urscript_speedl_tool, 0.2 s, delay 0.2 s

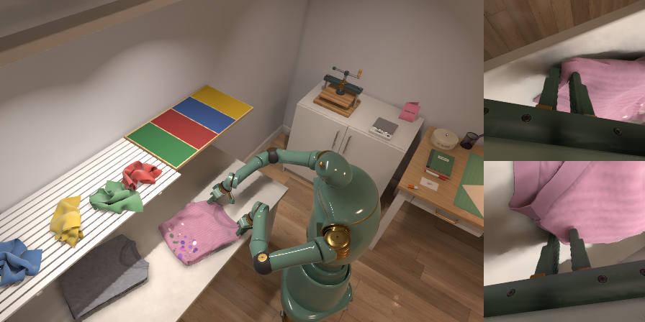R -57 1501 1185, -55 83 -2, -54 -37 -75, 16. L 107 1502 985, -40 91 -3, -82 -37 -43, 16. Base. Camera 2302, 5 70 71, 100 -8 0

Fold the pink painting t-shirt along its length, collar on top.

speedl(in_tool([0.004, 0.013, 0.007, 0.01, 0.01, 0.01]), a=5) # right
rq_move(253) # right
speedl(in_tool([0.001, 0.009, 0.014, 0.00, 0.00, 0.00]), a=5) # left
rq_move(255) # left
set_base([0.000, 0.000, 0.00])
